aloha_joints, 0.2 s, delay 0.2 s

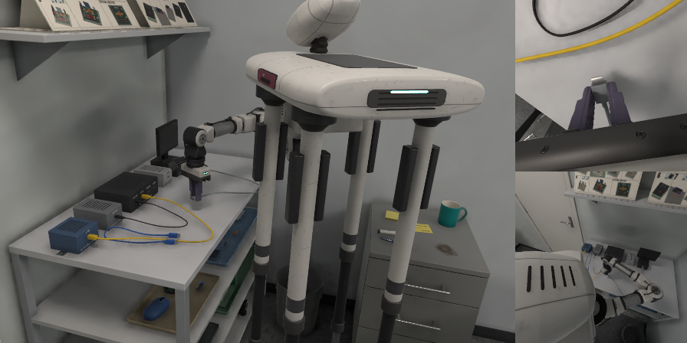R joints 2 88 -90 131 89 -91 10, 397 324 60, -1 0 -100, 87 49 -1, 19. Torso joints 609. Base. Camera -950 537 686, 89 -29 -36, -30 -95 4
[0.031, 1.543, -1.577, 2.292, 1.554, -1.580, 0.178, 0.17, 0.609, 0.000, 0.000, 0.000]

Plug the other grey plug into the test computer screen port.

[0.026, 1.566, -1.558, 2.200, 1.566, -1.579, 0.341, 0.00, 0.606, 0.000, 0.000, 0.000]
